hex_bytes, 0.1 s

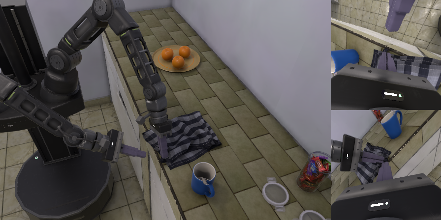R -70 821 602, 86 50 8, -12 36 -92, 0. L 14 855 631, 15 90 -41, -39 44 81, 3. Camera 879, 2 70 72, 100 -2 0

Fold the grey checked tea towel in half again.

800801800800800800FFF8058018087437E87E2FE8
